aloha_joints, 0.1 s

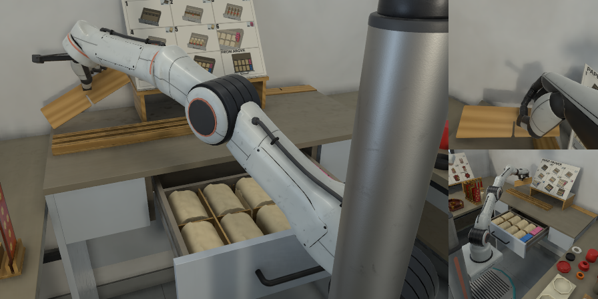R joints -28 50 37 -58 44 44, 929 356 269, 50 4 -86, 86 -7 50, 0, tips 26 62 152, 26 79 158, 9 64 89, -14 61 80, -31 59 72. Torso joints 310. Base. Camera -231 335 583, 85 -30 -44, -34 -94 -1
[-0.491, 0.879, 0.646, -1.009, 0.772, 0.774, 0.00, 0.026, 0.062, 0.152, 0.026, 0.079, 0.158, 0.009, 0.064, 0.089, -0.014, 0.061, 0.080, -0.031, 0.059, 0.072, 0.310, 0.000, 0.000, 0.000]

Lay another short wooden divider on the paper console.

[-0.464, 0.857, 0.705, -0.911, 0.655, 0.730, 0.00, 0.025, 0.065, 0.153, 0.028, 0.069, 0.151, 0.009, 0.064, 0.089, -0.014, 0.061, 0.080, -0.030, 0.059, 0.072, 0.310, 0.000, 0.000, 0.000]
